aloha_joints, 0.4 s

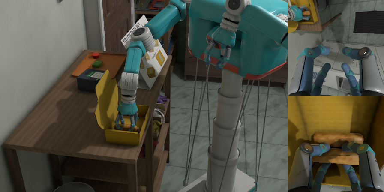R joints 67 15 -68 49 64 -73 -37, 578 -97 41, 14 0 -99, 11 99 2, 38, tips 0 -25 122, 25 0 122, 0 26 122, -25 0 122. L joints 79 64 -42 125 -86 100 -111, 398 200 392, 33 -12 -94, -93 15 -34, 38, tips 0 26 123, 26 0 123, 0 -25 123, -26 0 123. Torso joints 568. Base. Camera 1333 959 953, -54 -67 -51, -77 64 -2
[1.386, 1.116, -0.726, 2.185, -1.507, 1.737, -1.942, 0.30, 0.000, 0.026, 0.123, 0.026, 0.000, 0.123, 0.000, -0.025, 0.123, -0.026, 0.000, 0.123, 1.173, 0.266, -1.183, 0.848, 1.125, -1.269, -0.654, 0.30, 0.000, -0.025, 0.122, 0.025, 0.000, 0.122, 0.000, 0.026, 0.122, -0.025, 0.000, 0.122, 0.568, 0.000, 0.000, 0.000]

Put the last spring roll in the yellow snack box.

[1.386, 1.116, -0.726, 2.186, -1.506, 1.737, -1.942, 0.30, 0.000, 0.025, 0.123, 0.026, 0.000, 0.123, 0.000, -0.025, 0.123, -0.026, 0.000, 0.123, 1.184, 0.301, -1.173, 0.918, 1.126, -1.307, -0.623, 0.36, 0.000, -0.030, 0.122, 0.029, 0.000, 0.122, 0.000, 0.030, 0.122, -0.030, 0.000, 0.123, 0.568, 0.000, 0.000, 0.000]
